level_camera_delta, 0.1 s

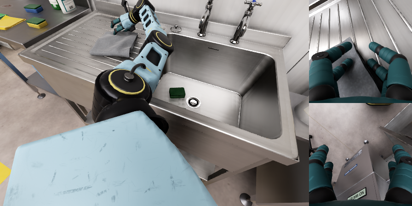R 426 269 -177, 0 100 0, -34 0 94, 112, tips 19 -66 131, 19 66 131, -19 66 131, -19 -66 131. L -208 374 788, -75 57 33, 57 32 75, 29, tips 19 23 132, 19 -23 131, -19 -24 131, -19 22 131. Camera 1302, 0 80 60, 100 0 0

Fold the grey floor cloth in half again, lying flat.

R500500500t500500500i500500500m500500500r500500500 L499501497499500500490t500494500i500505500m500506500r500495500
